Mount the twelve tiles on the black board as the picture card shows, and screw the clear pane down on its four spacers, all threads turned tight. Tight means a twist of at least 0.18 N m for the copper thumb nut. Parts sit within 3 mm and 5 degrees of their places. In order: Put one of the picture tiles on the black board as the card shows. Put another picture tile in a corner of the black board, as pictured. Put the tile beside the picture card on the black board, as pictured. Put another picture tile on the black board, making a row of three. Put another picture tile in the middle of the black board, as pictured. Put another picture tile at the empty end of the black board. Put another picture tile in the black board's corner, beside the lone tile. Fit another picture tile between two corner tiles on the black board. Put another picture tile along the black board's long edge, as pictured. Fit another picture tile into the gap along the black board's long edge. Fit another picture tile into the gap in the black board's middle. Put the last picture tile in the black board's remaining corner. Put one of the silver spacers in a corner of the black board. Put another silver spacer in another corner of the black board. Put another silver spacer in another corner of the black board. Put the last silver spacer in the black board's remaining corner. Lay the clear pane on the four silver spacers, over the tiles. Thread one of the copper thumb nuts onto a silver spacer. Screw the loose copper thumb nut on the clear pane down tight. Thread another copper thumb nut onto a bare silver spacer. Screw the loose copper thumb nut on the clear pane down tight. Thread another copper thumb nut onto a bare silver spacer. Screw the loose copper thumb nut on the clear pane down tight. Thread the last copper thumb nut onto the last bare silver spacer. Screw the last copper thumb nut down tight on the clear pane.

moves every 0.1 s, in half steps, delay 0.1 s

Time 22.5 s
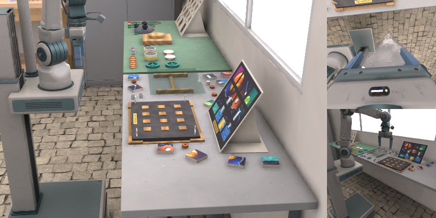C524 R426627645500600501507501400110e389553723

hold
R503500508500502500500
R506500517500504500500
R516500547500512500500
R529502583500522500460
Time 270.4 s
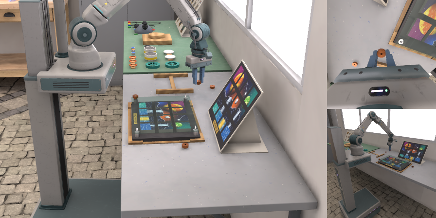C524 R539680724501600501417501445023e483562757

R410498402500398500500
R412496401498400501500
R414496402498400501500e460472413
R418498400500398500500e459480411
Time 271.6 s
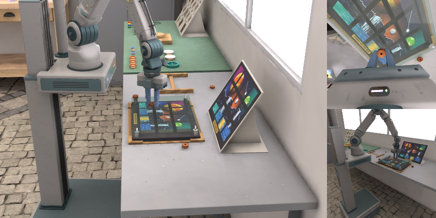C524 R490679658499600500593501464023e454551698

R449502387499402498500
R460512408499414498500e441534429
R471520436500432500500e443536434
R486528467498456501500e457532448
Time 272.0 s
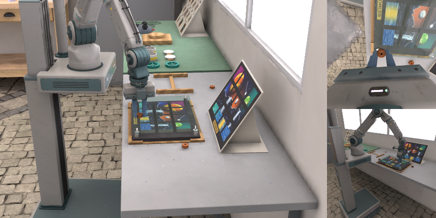C524 R479680635499600500595501531023e441557682

R494528487500480500500e472524465
R500520500499494498500e486516480
R501508502e488508490
Re490504494
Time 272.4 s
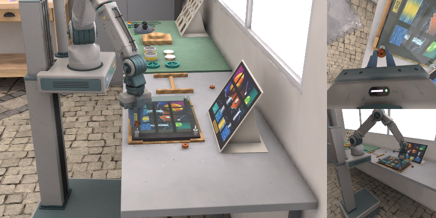C524 R477686630500600500587501549023e434562673

R499502503500500500500
hold
hold
hold
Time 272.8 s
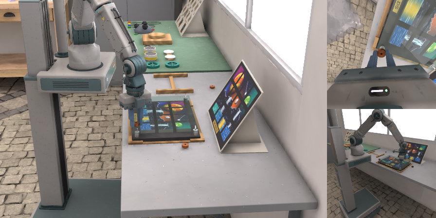C524 R477686631500600499587501550023e433563672

R503506501
R504512500
R504516500
R503514501
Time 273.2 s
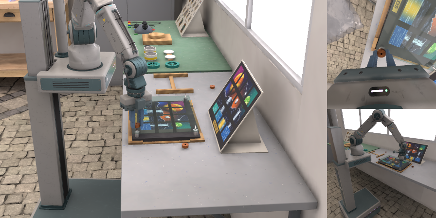C524 R478688631500600499587501550023e434563672

R499512503
R499510503
R501508502
hold
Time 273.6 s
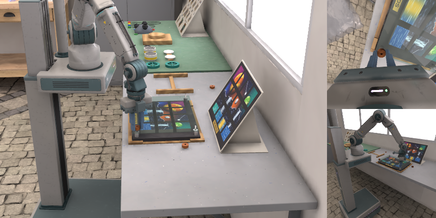C524 R478690631500600499587501550023e435565671

hold
R501502502500528500500
R499502503500560500500
R498502501500590500500
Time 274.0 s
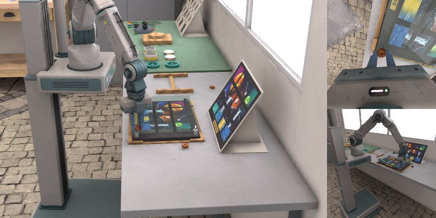C524 R477690631500600499592501538023e435565671

R498504501502608499500
R499504503502618499500
R499504503500620500500
R499504503500620500500
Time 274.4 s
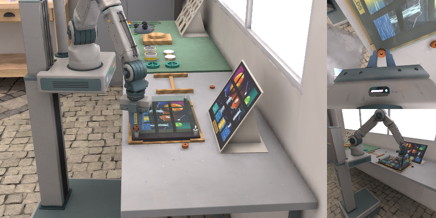C524 R477690631500600500593500463023e442564675

R499504503500618500500
R499504503500618500500
R500504504502620499500
R500504504502620499500
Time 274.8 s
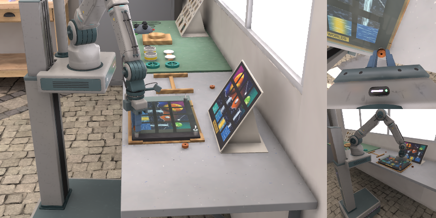C524 R477690631500600500535500406023e450563680

R500504504500620500500
R500504504500620500500
R500504504502620499500
R502504504502620499500
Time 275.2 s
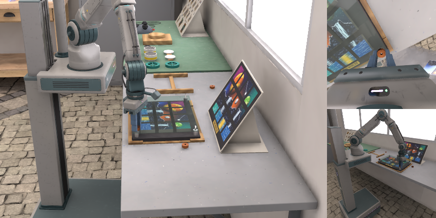C524 R477690632500600500452500412023e457563684

R502504504500620500500
R502504504500618500500
R502502504502618499500e546520526
R504504503502620499500
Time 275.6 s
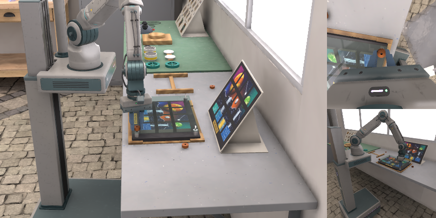C524 R477691632501600500403501478023e465565689

R504504503500620500500
R503504501500620500500
R503504501500620500500
R503504501500620500500
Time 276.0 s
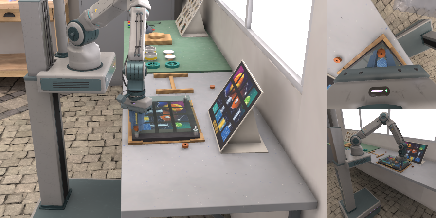C524 R478691632501600500419501559023e474570695

R500504500500620500500
R500504500500618500500
R500502500500618500500
R500502500500620500500
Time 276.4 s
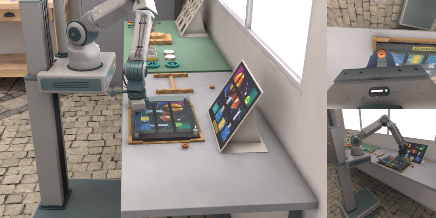C524 R478691631500600499490501600023e481575699

R500502500500620500500
R498502501500620500500
R498502501500620500500e529536519
R498504501500620500500
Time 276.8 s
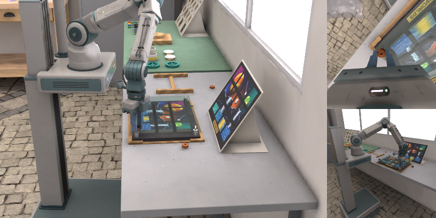C524 R478691631500600500569501573023e487581703

R498504501500616500500
R497504504500600500500
R497504504500580500500
R499504503500548500500
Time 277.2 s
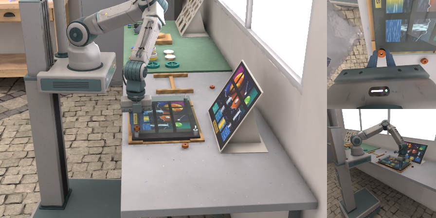C524 R477691631500600500600501505023e492587706

hold
hold
hold
R499504503500474500514
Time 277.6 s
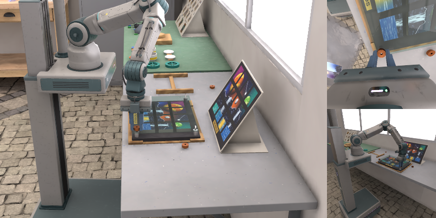C524 R477691631499600500600501491023e493588706

R499502503500446500511e496492497
R500502504500414500500
R501500502500392500500
R500500500500380500500
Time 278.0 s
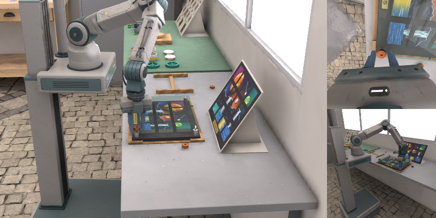C524 R477691631499600499593501536034e492586706

R500498500500378500500
R501498502500378500500
R501498502500378500500e474472484
R500498500500378500500
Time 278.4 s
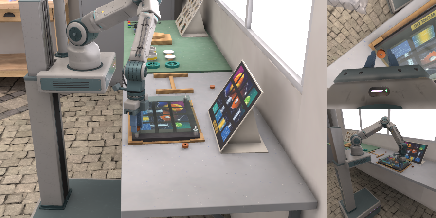C524 R477691632500600499533501595034e486579702

R500500500500378500500
R500500500500378500500
R500500500500378500500
R500498500500378500500
